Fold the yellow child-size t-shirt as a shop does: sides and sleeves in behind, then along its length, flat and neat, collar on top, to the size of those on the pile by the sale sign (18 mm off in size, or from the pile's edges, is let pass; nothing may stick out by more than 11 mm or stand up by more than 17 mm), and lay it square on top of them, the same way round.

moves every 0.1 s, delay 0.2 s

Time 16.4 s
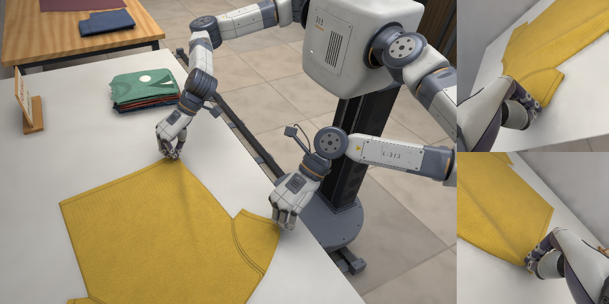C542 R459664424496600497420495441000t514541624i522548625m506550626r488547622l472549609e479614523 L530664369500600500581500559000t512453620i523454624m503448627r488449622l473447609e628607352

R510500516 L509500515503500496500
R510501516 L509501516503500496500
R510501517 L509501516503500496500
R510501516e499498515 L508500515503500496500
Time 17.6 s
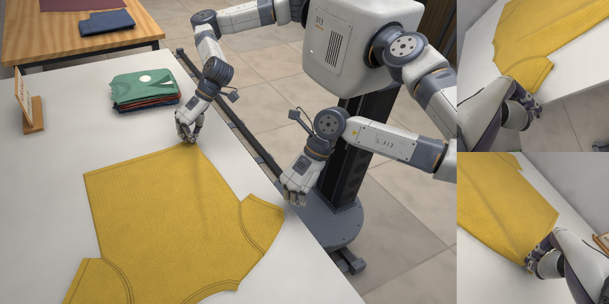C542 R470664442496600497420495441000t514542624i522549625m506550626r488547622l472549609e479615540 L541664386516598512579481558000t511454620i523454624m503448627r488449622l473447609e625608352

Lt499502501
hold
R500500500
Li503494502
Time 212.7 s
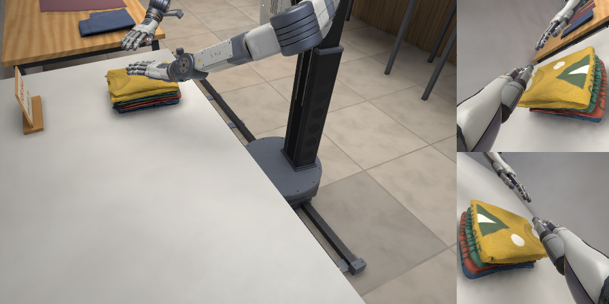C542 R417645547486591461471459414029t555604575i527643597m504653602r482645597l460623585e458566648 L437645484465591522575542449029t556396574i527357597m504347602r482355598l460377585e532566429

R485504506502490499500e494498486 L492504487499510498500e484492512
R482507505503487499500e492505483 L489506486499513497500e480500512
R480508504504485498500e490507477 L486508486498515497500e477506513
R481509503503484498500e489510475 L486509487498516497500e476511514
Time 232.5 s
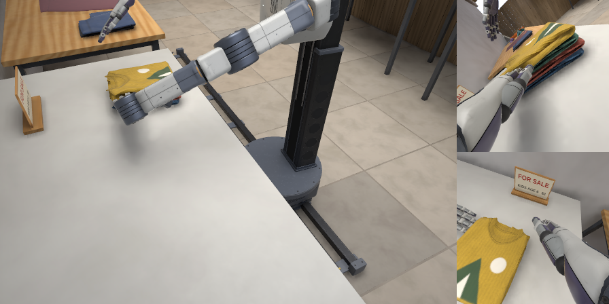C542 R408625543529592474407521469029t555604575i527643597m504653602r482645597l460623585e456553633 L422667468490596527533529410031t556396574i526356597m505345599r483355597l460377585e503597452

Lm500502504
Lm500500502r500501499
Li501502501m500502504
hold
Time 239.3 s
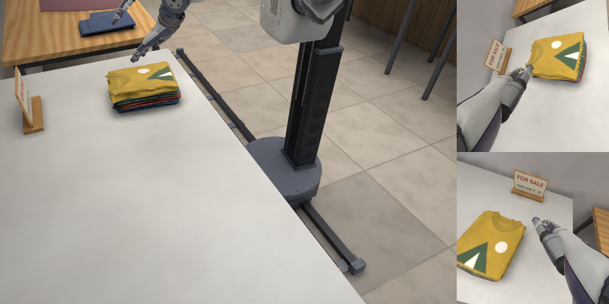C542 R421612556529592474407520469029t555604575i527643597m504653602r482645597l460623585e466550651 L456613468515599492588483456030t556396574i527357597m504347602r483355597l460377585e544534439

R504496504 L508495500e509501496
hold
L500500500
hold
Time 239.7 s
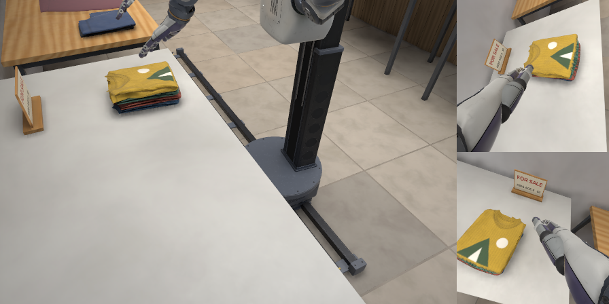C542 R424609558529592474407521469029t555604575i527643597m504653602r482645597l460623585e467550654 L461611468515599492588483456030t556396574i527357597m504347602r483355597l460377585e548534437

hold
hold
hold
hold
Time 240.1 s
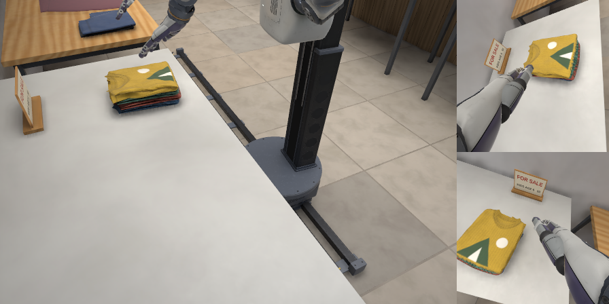C542 R423610558529592474407521469029t555604575i527643597m504653602r482645597l460623585e467550654 L461611468515599492588483456030t556396574i527357597m504347602r483355597l460377585e548534437

hold
hold
hold
hold
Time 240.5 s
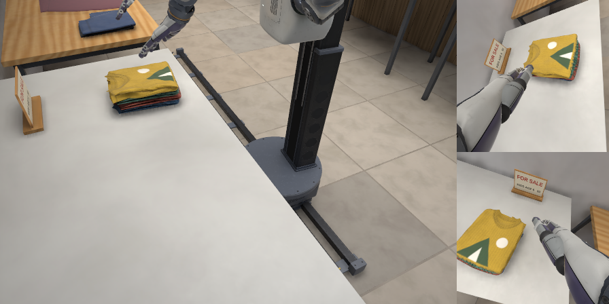C542 R423610558529592474407521469029t555604575i527643597m504653602r482645597l460623585e467550654 L460611468515599492588483456030t556396574i527357597m504347602r483355597l460377585e548534437

done
